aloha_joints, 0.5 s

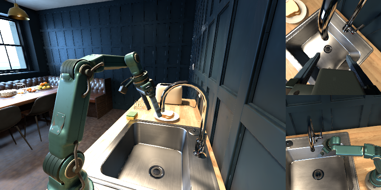R joints -34 12 80 -16 70 41, 333 108 1146, 39 -4 -92, -7 -100 1, 80. Camera 45 -318 1364, 46 84 -28, 88 -48 0
[-0.595, 0.215, 1.389, -0.271, 1.230, 0.709, 1.00]

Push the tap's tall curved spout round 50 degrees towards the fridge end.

[-0.583, 0.418, 1.293, -0.460, 0.974, 0.857, 1.00]
